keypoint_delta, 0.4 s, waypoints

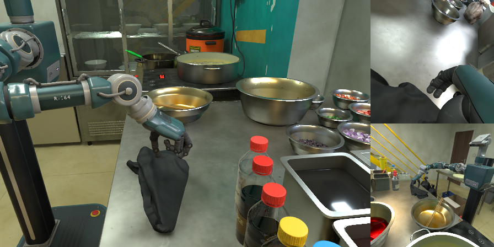R -45 376 616, -3 99 10, 99 2 11, 44, tips 15 17 125, 23 76 125, 6 76 125, -10 40 66, -21 39 59. Camera 1253, 0 43 91, 100 0 0

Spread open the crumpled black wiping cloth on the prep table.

R532499543504502471507499500t500500500i500500501m500500500r500500500l500500500
